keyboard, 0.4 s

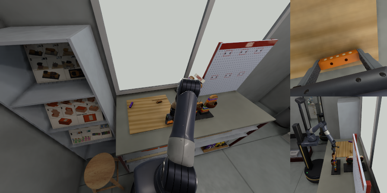R 250 820 518, 0 100 0, 97 0 25, 91. Base. Head -12 43. Camera 843, 0 68 73, 100 0 0

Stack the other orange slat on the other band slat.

> d1 r33 x11
